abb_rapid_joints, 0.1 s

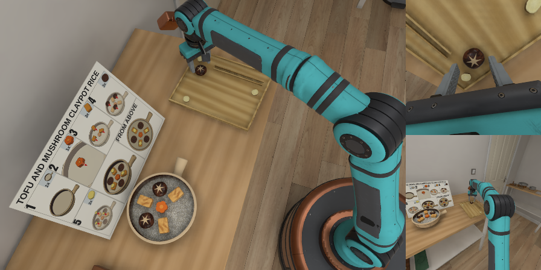R joints 31 22 77 0 81 11, 765 -417 45, 0 0 -100, 66 75 0, 55. Camera 528 192 898, 17 -37 -91, -97 -25 -8
MoveAbsJ [30.6,22.1,76.8,-0.1,81.0,10.6], vmax, fine, tool0;
g_MoveTo 55.3;

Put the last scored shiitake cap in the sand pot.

MoveAbsJ [30.6,22.3,78.6,-0.2,78.9,10.7], vmax, fine, tool0;
